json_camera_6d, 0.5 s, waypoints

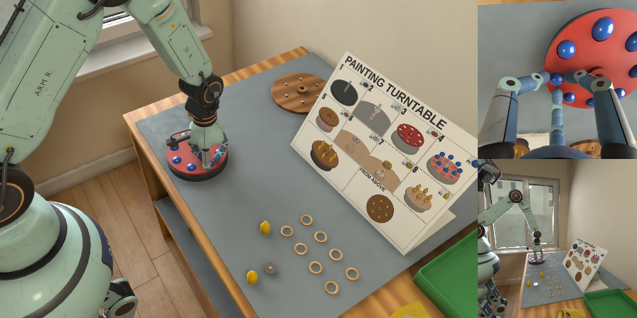R -79 2 1032, 1 65 76, 1 -76 65, 26, tips 0 -22 146, 18 10 146, -18 10 146. Base. Camera 844, -1 -65 -76
{"arm": {"position": [-0.079, 0.002, 1.032], "rotation": [-1.000, -0.004, 0.015, 0.012, -0.762, 0.648], "gripper": 0.026, "thumb": [0.000, -0.022, 0.146], "index": [0.018, 0.010, 0.146], "middle": [-0.018, 0.010, 0.146]}, "base": [0.000, 0.000, 0.000]}

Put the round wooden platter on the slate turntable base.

{"arm": {"position": [-0.060, -0.029, 1.011], "rotation": [-0.969, -0.181, 0.168, 0.246, -0.740, 0.626], "gripper": 0.038, "thumb": [0.000, -0.027, 0.146], "index": [0.024, 0.014, 0.147], "middle": [-0.024, 0.014, 0.146]}, "base": [0.000, 0.000, 0.000]}
